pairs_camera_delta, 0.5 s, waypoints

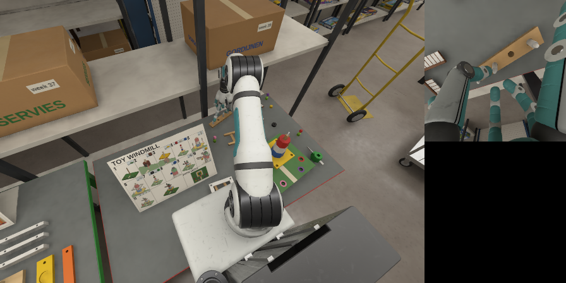R 71 -202 1098, 0 55 83, -68 -61 41, 28, tips 0 -22 147, 113 -37 129, 13 18 147, -13 18 147, -106 -35 135. Base. Camera 888, 0 -55 -83

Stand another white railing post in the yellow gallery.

position x=+1 y=+24 z=+39 rotation rx=+0.5 ry=+0.0 rz=+0.0 grip=-1 thumb thumb_x=+0 thumb_y=+1 thumb_z=+0 index index_x=+0 index_y=+0 index_z=+0 middle middle_x=+0 middle_y=+0 middle_z=+0 ring ring_x=+0 ring_y=+0 ring_z=+0 little little_x=-4 little_y=-1 little_z=-4 | base forward=+0 left=+0 turn_left=+0.0
